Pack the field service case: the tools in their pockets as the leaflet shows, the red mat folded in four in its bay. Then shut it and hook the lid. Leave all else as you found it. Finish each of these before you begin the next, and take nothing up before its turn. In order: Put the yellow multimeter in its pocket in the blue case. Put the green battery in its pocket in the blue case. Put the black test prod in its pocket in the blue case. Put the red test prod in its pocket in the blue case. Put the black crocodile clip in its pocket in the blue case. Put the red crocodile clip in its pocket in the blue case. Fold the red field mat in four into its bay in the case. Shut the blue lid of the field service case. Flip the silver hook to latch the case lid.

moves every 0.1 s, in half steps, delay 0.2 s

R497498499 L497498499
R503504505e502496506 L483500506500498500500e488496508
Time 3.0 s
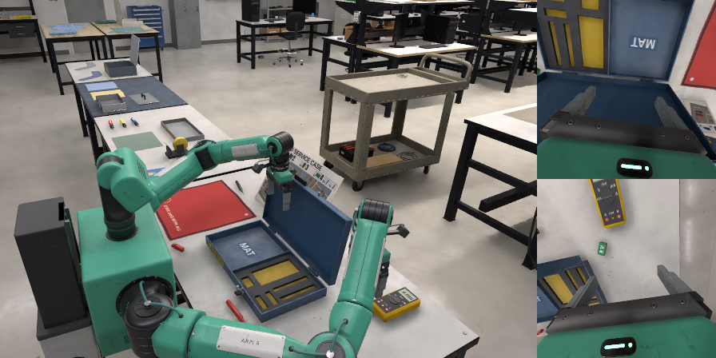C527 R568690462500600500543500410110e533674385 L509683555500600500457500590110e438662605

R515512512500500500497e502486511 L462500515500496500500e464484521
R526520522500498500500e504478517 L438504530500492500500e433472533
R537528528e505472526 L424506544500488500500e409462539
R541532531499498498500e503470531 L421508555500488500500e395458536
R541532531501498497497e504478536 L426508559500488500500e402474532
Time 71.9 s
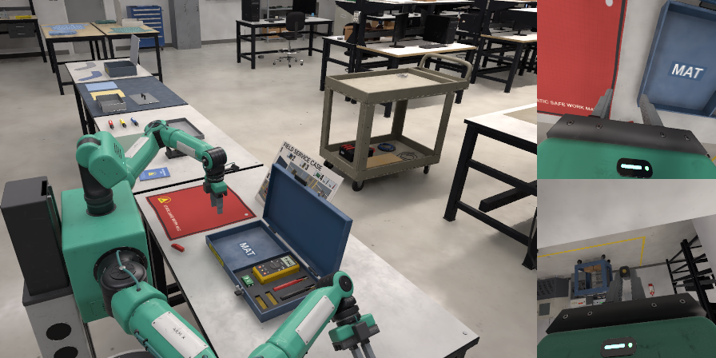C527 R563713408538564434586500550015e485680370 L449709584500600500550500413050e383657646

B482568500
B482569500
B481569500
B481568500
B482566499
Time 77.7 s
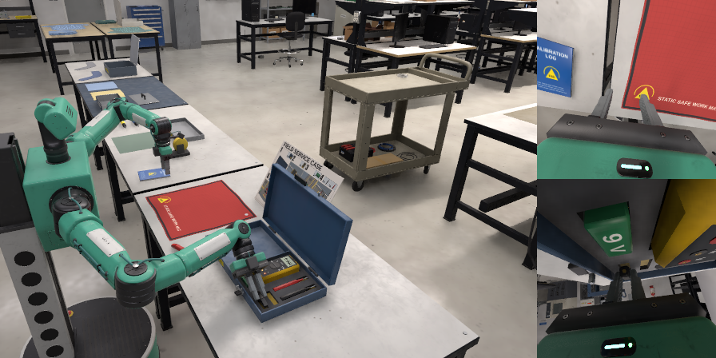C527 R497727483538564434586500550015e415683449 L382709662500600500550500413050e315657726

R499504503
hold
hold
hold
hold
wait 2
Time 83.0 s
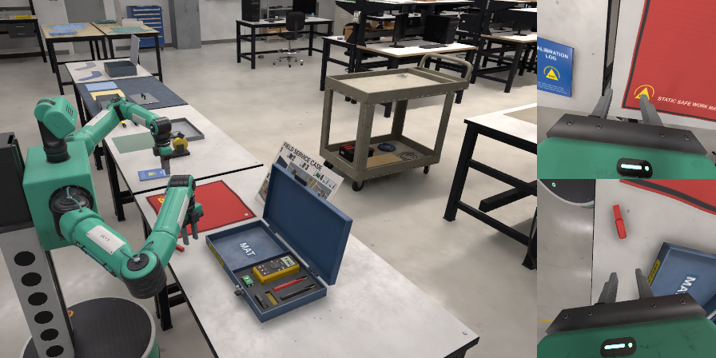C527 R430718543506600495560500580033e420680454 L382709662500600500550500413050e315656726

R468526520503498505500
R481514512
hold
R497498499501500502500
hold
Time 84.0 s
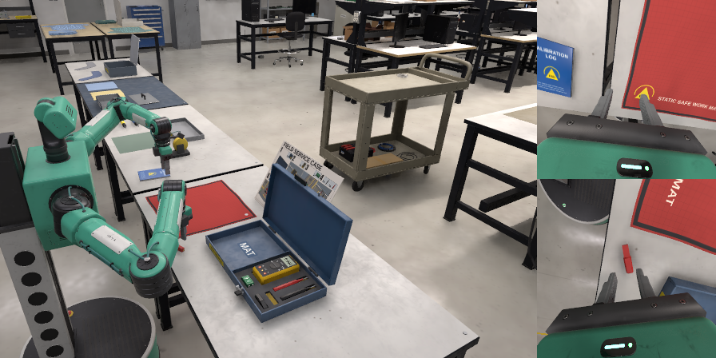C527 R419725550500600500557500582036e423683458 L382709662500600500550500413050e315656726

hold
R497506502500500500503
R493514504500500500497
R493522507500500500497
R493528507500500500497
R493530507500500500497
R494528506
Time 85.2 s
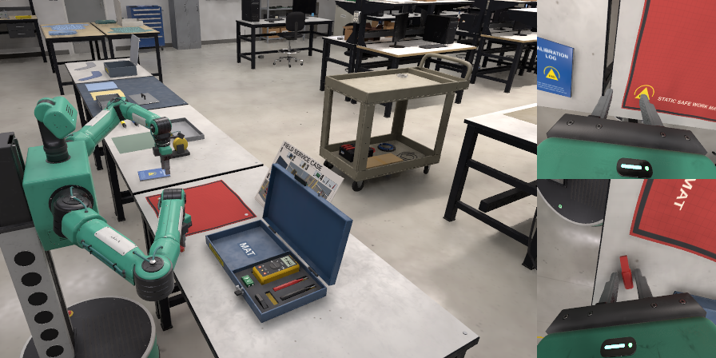C527 R418735552500600500557500582030e424688460 L382709662500600500550500413050e315656726

hold
R499498498500500500497
hold
R497498499500500500497
hold
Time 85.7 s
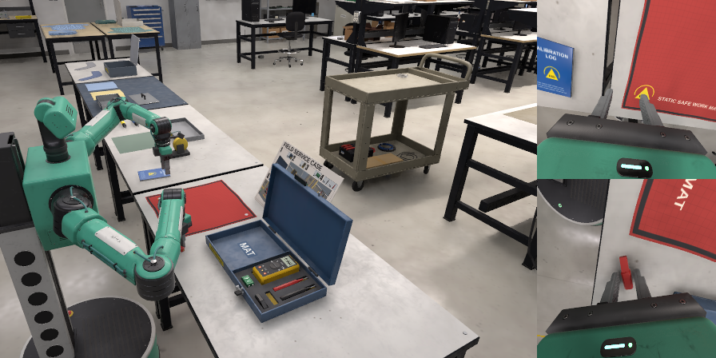C527 R418735553500600500557500582027e424688460 L382709662500600500550500413050e315656726

R497498499500500500497
hold
R500498500500500500497
hold
R497500499500500500497
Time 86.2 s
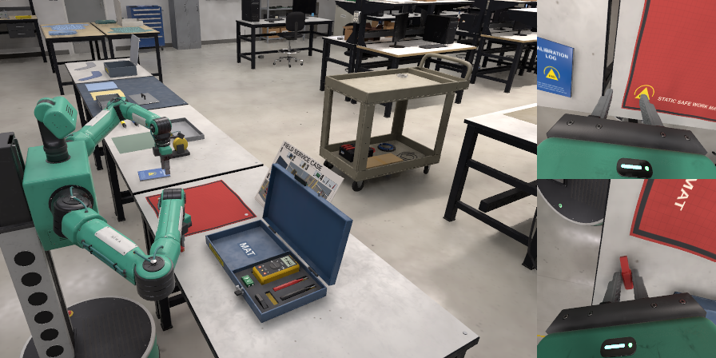C527 R418735553500600500557500582018e424688460 L382709662500600500550500413050e315656726

hold
R497498499500500500497
hold
R497500499500500500497
R497500499500500500497
R499498498500500500497
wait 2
R503472501500496500500e505482504
R508444497500490500500
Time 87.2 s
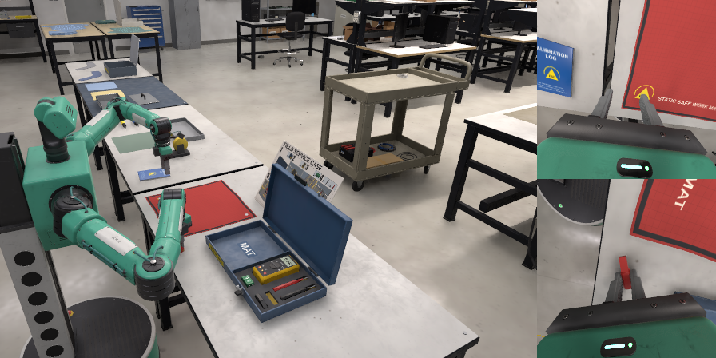C527 R418735552500600500557500582015e424688460 L382709662500600500550500413050e315656726

R513442491502480499500
R519456488500472500500
R524468482500466500500
R531474478500464500500
R534480471500466500500
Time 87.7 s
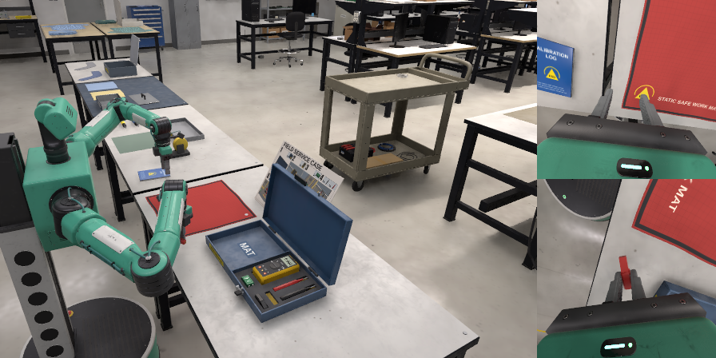C527 R422724551500600500542500591015e423682458 L382709662500600500550500413050e315657726

R536482467500466500500
R541482464499466498500
R544482465499466498500
R547484465500464500500
R548486464500464500500
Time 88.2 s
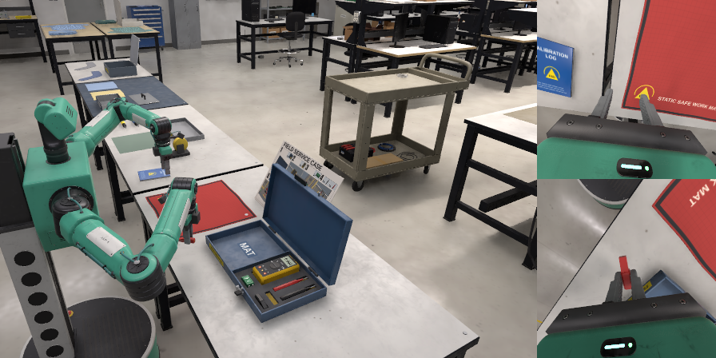C527 R431719543500600500513500599015e419681453 L382709662500600500550500413050e315657726

R548492464499466498500
R547496465501466497500
R546494464502466499500
R546492464500464500500
R543492468499464498500
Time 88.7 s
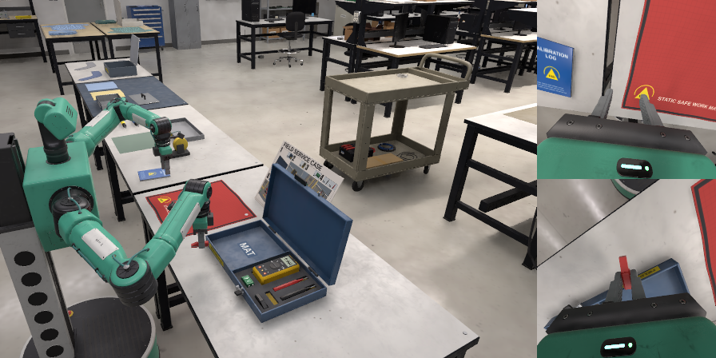C527 R445716534500600500480500598015e414681448 L382709662500600500550500413050e315657726

R541494471499466498500
R539496472499466498500
R537498472500464500500e499494498
R535500473500464500500
R534500471499466498500
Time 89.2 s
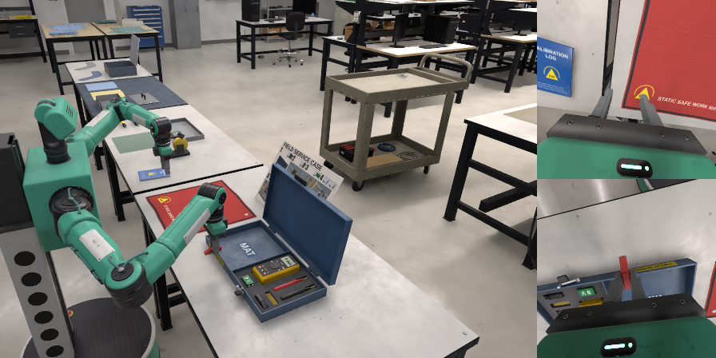C527 R457715525500600500449500586015e412681446 L382709662500600500550500413050e315657726

R534502471499466498500
R535500473502466499500
R535498473502466499500
R535498473499464498500
R535500473499464498500
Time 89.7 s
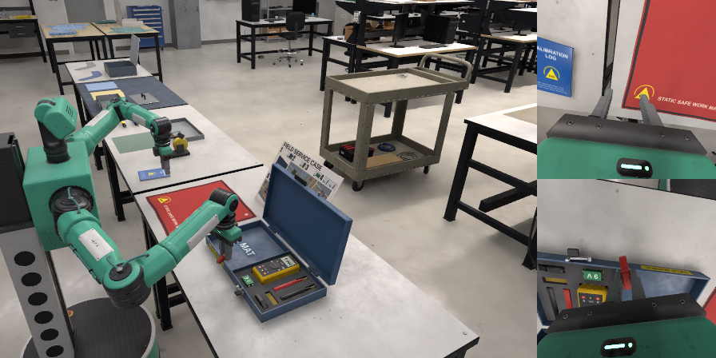C527 R467716517500600500424500565015e411681445 L382709662500600500550500413050e315656726

R534500471500466500500
R534500471500466500500
R534500471499466498500
R535500473499466498500
R535500473499464498500
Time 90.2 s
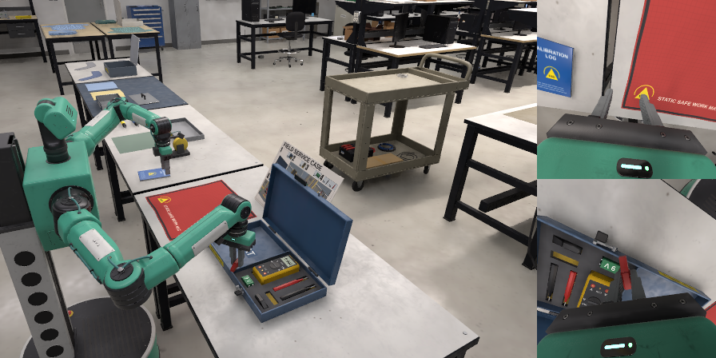C527 R477716509500600501407499536015e412681446 L382709662500600500550500413050e315656726

R534500471500464500500
R532500472500466500500
R533500474499466498500
R533500474499464498500
R533500474499464498500
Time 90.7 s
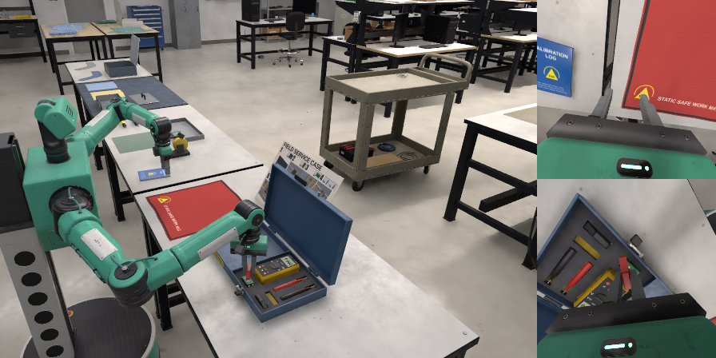C527 R487717501500600500400500504015e414681447 L382709662500600500550500413050e315656726

R533500474500466500500
R534508476500466500500
R534518478499466498500e514498515
R531530478499470498500
R526534478501474497500
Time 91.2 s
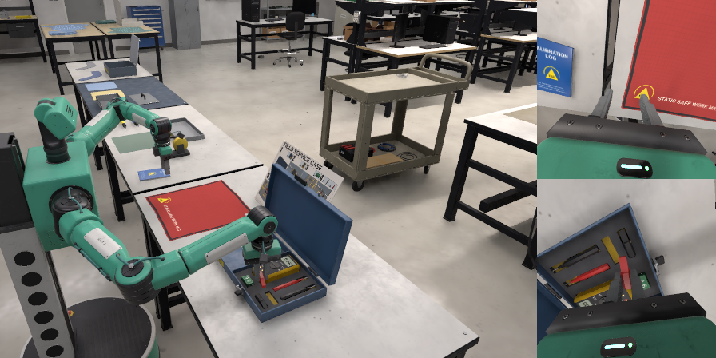C527 R497719494499600501404500470015e417682451 L382709662500600500550500413050e315656726

R518532484500480500500
R510522489500486500500
R502510496499492498500
R499500498
hold
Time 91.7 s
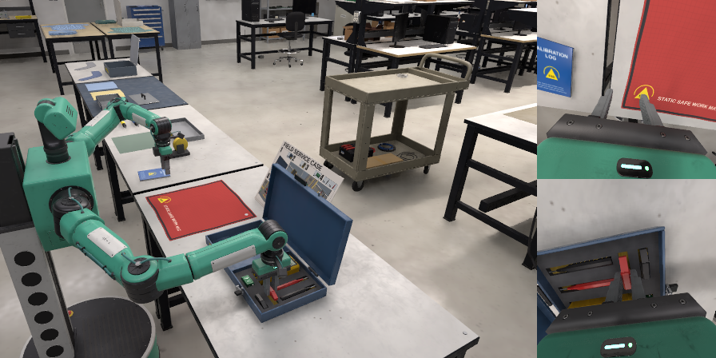C527 R504727489500600501413500450015e419683453 L382709662500600500550500413050e315656726

hold
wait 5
R497500502
R497502502
R497504502
R497504502
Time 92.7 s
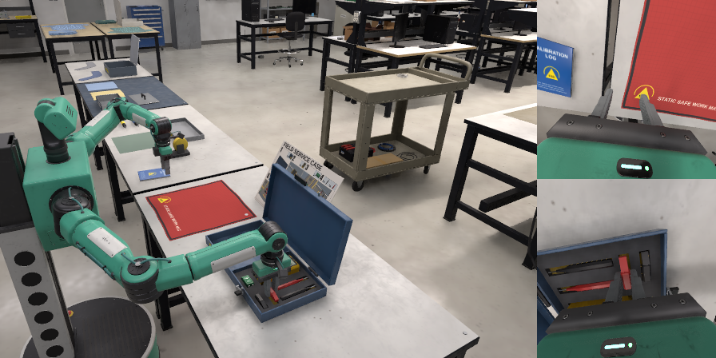C527 R504728489500600500414500449015e419683453 L382709662500600500550500413050e315656726

R497504502
R497502499
hold
hold
hold
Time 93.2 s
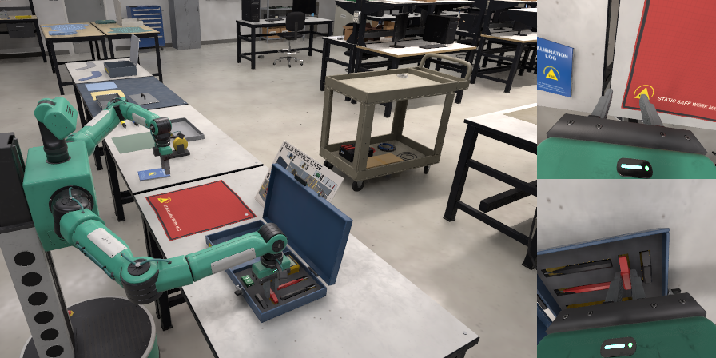C527 R504730489500600500414500449015e419684453 L382709662500600500550500413050e315656726

R498500501
R498502501
R498502501
R498502501
hold
hold
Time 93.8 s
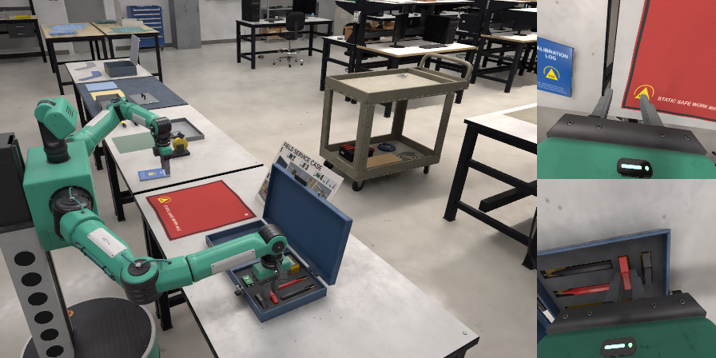C527 R504730489500600500414500449015e419684453 L382709662500600500550500413050e315656726

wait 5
R498500501500500500506
hold
hold
hold
hold
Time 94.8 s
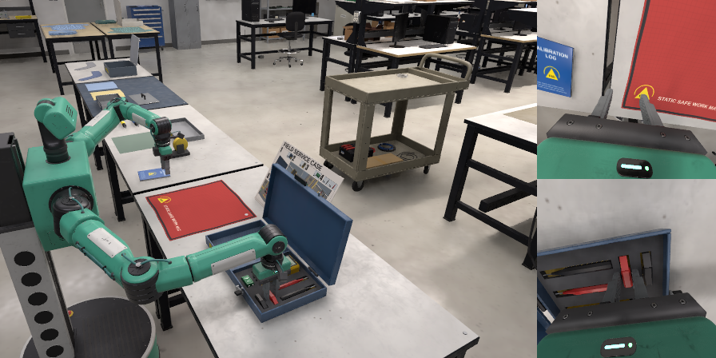C527 R504731489500600500414500449021e419684453 L382709662500600500550500413050e315656726

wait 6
R497478502
R497454502
R495442508500506500500
R489446516500514500500
R480454539500520500500
R469460563500524500500
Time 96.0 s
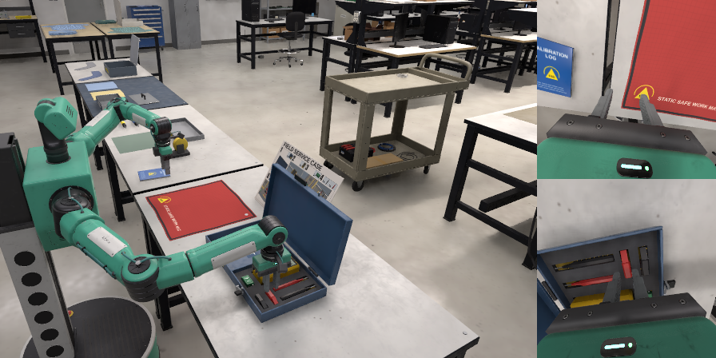C527 R504721491500600500412500453021e419681454 L382709662500600500550500413050e315656726

R456464580500526500500
R449468587500528500500
R452474585500528500500
R461482580500528500500e517494520
R469490574500528500500
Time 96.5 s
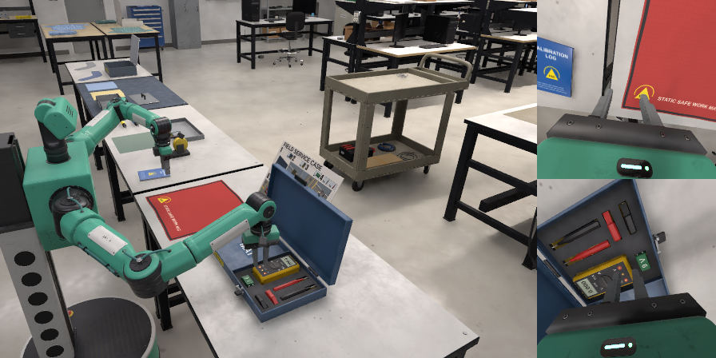C527 R494713509500600500403500474021e421681455 L382709662500600500550500413050e315656726

R471496573501528502500
R471500573503526501500
R472500575502526499500
R474498574500528500500
R475498573500528500500
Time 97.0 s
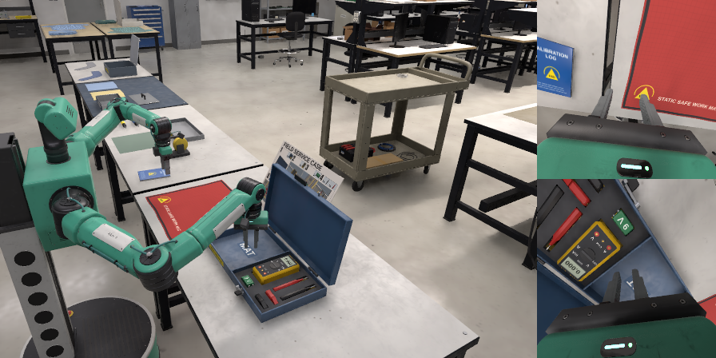C527 R486711529500600500400500500021e425680461 L382709662500600500550500413050e315657726

R474500574500528500500
R473498572500528500500
R473498569500528500500
R475498568500528500500e522494543 L500500500
R478498569501528502500 L516502506
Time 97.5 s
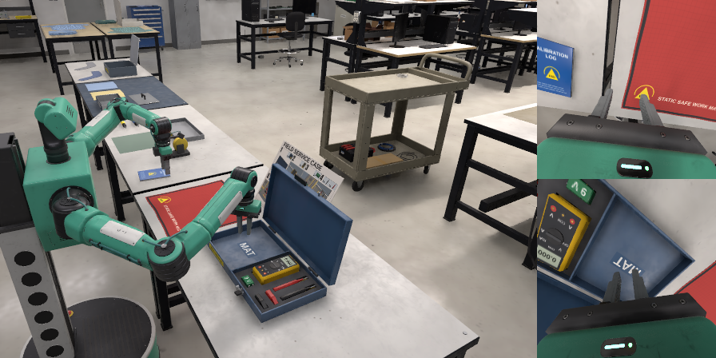C527 R479711549500600500404500527021e432681472 L382709662500600500550500413050e315657726

R481498571502526499500 L535506513
R483500573502526499500 L555510519
R484500575500528500505 L569512527
R487500572500526500500e518476557 L575512528e544502486
R490502570500524500509 L575512528
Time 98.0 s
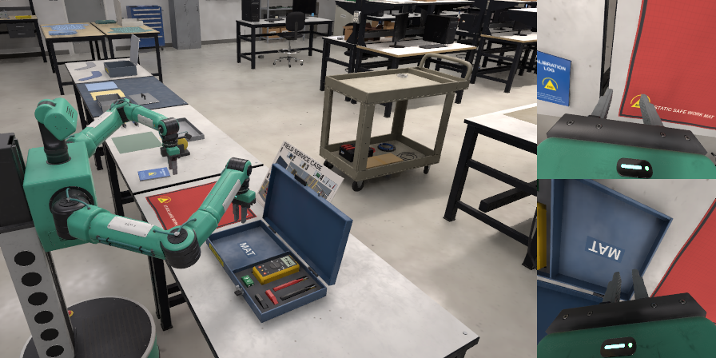C527 R474712569500600500414500551021e438680484 L392711665500600500550500413050e319658725

R493504571502524499500 L574512526
R496510576502524499506 L576514525
R501512580500522500500 L577512527
R506514584500522500506 L577510527
R512516585502524499500 L577512527
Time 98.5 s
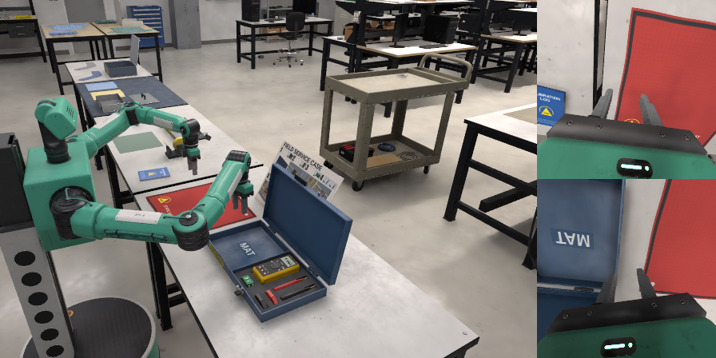C527 R473714589500600500428500570038e442677501 L413715673499600500550500413050e331660721

R515516583502524499504 L578512526
R513516572500520500500 L570512524
R511514562500518500500 L561510521e545506471
R507510548501514497500 L543508515
R503508531501510497500 L527506509
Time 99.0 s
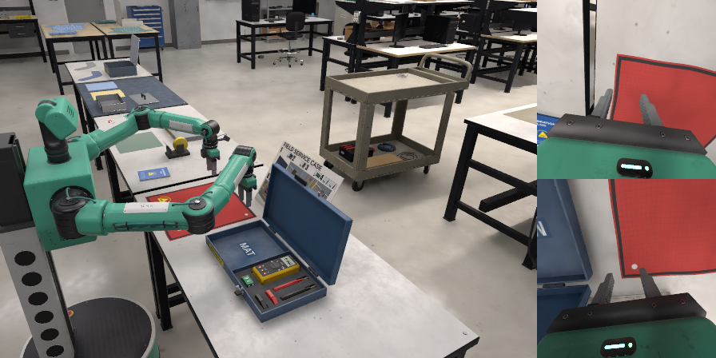C527 R477718611499600500444500583048e444678523 L434719680499600500550500413050e345663713

R501504513 L514502503
R500500504502500499505
hold
R498498497500500500497
L497498499500498500500
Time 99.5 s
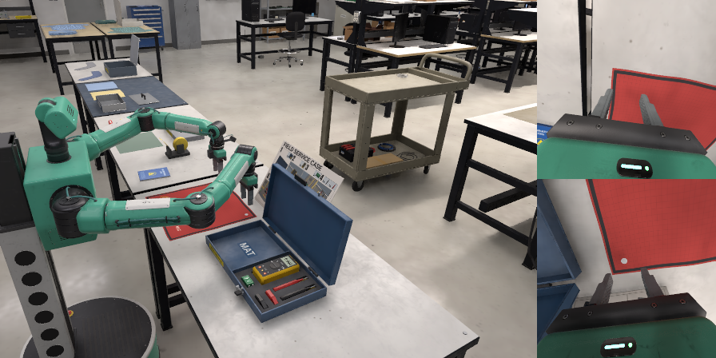C527 R478720618500600500449500586053e443678532 L439720682500600500550500413050e350663710

hold
hold
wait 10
R496500498500492500500 L500500500500508500500
R496502498500482500500 L500504500500518500503
R499506498501474502500 L500508500500526500500
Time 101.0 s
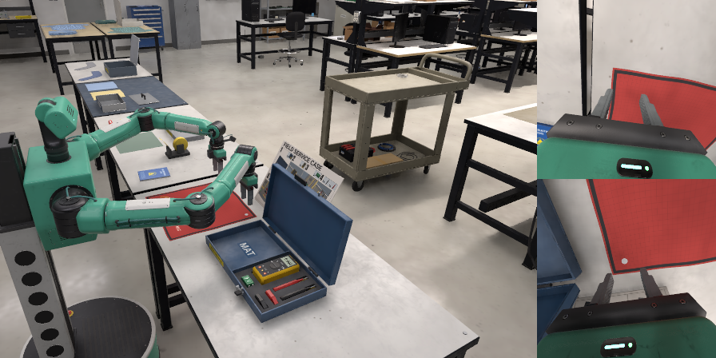C527 R478720617500600500449500586050e443678531 L439720682500600500550500414050e350663710

R502508499501468502503 L501508502499532498500
R503508498500466500500 L503508501499536498500
R501508497500464500497 L501508502498536501503
R499508498501464502500 L501508502498536501503
R502508499501466502500 L501506502500536500497
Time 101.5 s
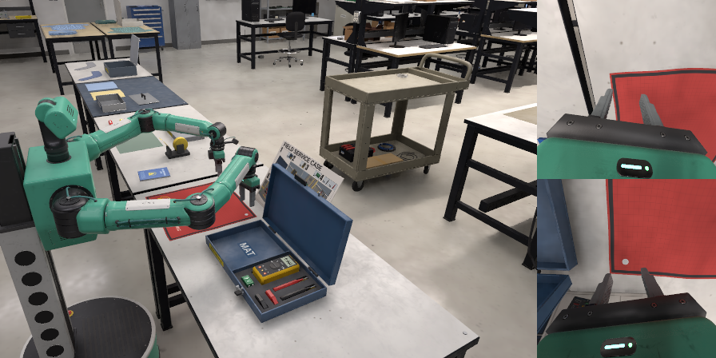C527 R478722617499600500430500571053e443679531 L440722683500600499527499404050e350665710

R502508499500466500497 L501506502500536500500
R501508497500466500500 L501508502500536500496
R501508497501466502500 L501510502500534500500
R502506496501464502500 L501510502498534501500
R503506498500464500500 L501508502497536499500
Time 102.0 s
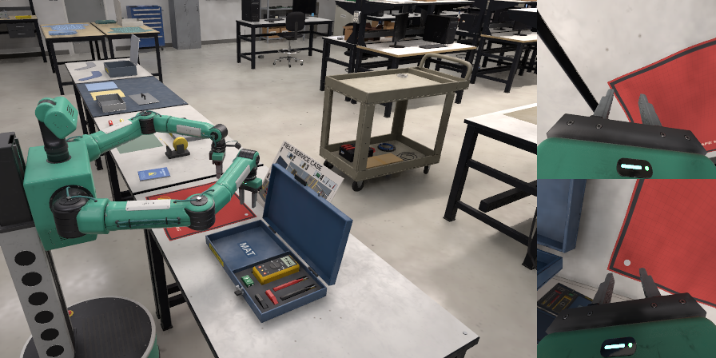C527 R479725617498600500410499544047e443680532 L441725684499600499493499400046e351667710

R502506499500466500500 L501506502499536498500
R499508498500466500503 L499506503500534500500
R499508498501466502497 L500506500500534500503
R501508497501466502497 L500508500498536501500
R501508497500464500500 L501508502498536501497
